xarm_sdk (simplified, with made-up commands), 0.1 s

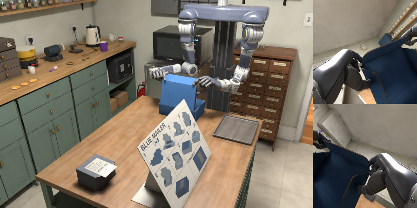R 464 -192 1076, 68 60 -42, 34 24 91, 36, tips 13 13 125, 15 83 126, 6 43 72, -10 40 64, -21 39 58. L 466 10 1078, 67 -61 -42, -35 24 -91, 31, tips 13 -18 125, 16 -83 126, 7 -43 72, -10 -40 63, -21 -39 57. Base. Camera 1801 470 1685, -79 -42 -45, -47 88 -2
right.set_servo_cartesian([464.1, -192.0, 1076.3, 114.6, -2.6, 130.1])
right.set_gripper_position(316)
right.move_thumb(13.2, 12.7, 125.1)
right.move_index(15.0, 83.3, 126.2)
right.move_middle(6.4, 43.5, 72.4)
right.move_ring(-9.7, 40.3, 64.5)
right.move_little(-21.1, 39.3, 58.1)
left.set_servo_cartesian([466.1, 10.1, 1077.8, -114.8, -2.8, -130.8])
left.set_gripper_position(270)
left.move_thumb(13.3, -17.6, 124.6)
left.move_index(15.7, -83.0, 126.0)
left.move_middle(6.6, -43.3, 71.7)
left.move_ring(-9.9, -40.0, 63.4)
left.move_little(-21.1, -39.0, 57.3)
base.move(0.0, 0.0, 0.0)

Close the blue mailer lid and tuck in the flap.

right.set_servo_cartesian([447.9, -192.1, 1066.5, 109.4, 1.6, 131.6])
right.set_gripper_position(0)
right.move_thumb(16.1, 35.7, 121.1)
right.move_index(17.0, 56.3, 121.2)
right.move_middle(6.4, 43.5, 69.4)
right.move_ring(-9.7, 40.3, 61.5)
right.move_little(-20.1, 39.3, 55.1)
left.set_servo_cartesian([451.1, 8.9, 1066.9, -109.6, 1.7, -132.9])
left.set_gripper_position(45)
left.move_thumb(16.3, -28.6, 122.6)
left.move_index(16.7, -66.0, 124.0)
left.move_middle(6.6, -43.3, 68.7)
left.move_ring(-9.9, -40.0, 60.4)
left.move_little(-20.1, -40.0, 54.3)
